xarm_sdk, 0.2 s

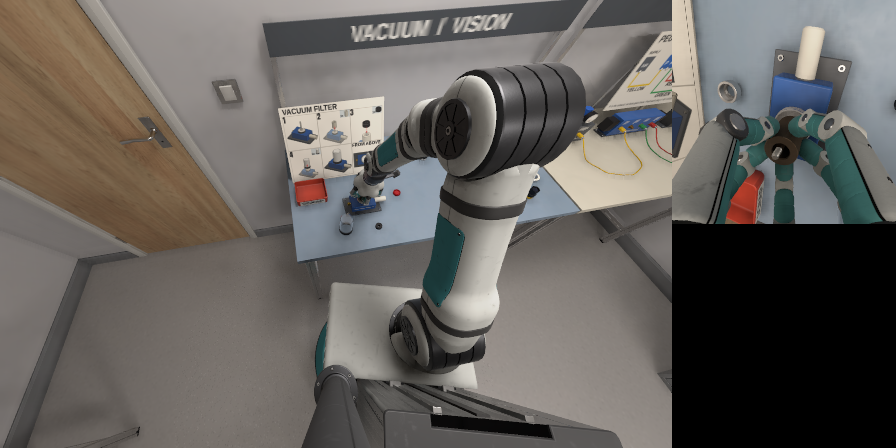R 555 125 86, 30 7 -95, -82 52 -22, 25, tips 0 -21 147, 19 -6 147, 13 17 147, -12 17 146, -19 -6 146. Camera 8 192 785, 50 4 -87, 8 -100 0
arm.set_servo_cartesian([554.9, 124.8, 86.0, -166.9, 12.7, -119.6])
arm.set_gripper_position(136)
arm.move_thumb(0.0, -20.5, 147.0)
arm.move_index(19.4, -6.1, 146.7)
arm.move_middle(12.7, 16.8, 146.9)
arm.move_ring(-11.8, 16.7, 146.1)
arm.move_little(-19.5, -5.9, 146.5)

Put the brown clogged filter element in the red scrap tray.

arm.set_servo_cartesian([555.2, 124.8, 103.1, -166.8, 12.7, -119.5])
arm.set_gripper_position(56)
arm.move_thumb(0.0, -9.9, 141.9)
arm.move_index(5.5, -2.1, 138.8)
arm.move_middle(3.7, 4.5, 139.6)
arm.move_ring(-4.5, 6.6, 139.6)
arm.move_little(-5.5, -1.8, 139.4)
